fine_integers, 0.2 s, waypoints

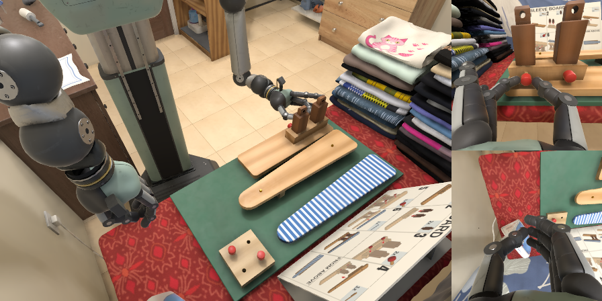R 565 -102 266, -2 10 -99, -15 98 10, 0, tips 0 -6 144, 23 5 145, 0 8 146, -23 5 145. L 302 486 48, 98 21 2, 21 -97 -14, 18, tips 0 18 144, 23 -89 140, 0 -18 146, -23 -78 145. Camera 868 -22 730, -61 22 -76, 41 91 -6
56491,-10179,26646,2434,-31169,-1557,0,0,-581,14362,2303,510,14522,0,777,14647,-2303,510,14522,30226,48627,4816,-20426,-768,-20473,1817,0,1761,14427,2303,-8856,14034,0,-1826,14607,-2303,-7773,14527

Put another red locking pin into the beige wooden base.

55367,-7005,25380,2430,-31084,-2455,0,0,1234,13365,2303,-413,14199,0,-403,14147,-2303,-413,14198,29246,48504,4818,-20409,-763,-20470,2370,0,2066,14434,2303,-9056,13935,0,-2054,14644,-2303,-8073,14427
